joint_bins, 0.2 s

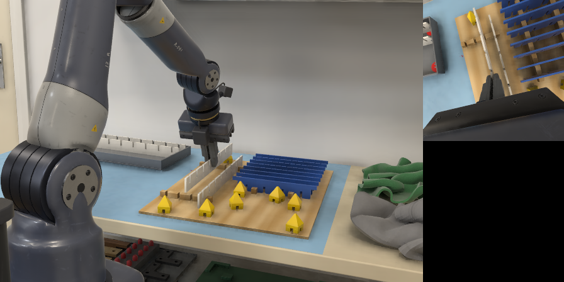R joints 14 23 103 12 31 -24, 512 -92 861, 42 0 -91, 1 -100 0, 3. Torso joints 382. Base. Camera -534 -448 1171, 92 31 -23, 33 -94 2

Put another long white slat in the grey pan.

126 125 124 127 136 126 0 128 128 128 128
